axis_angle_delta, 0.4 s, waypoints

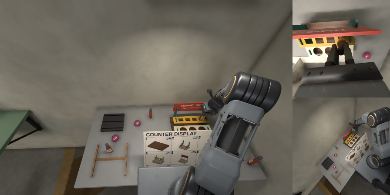R 498 -238 952, 24 3 -97, 12 -99 0, 18. Base. Camera 19 164 1620, 68 -2 -73, -3 -100 0

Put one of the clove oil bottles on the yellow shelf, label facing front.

position: 0.0 0.0 -1.0; gripper: 0.0
base: 0.0 0.0 0.0
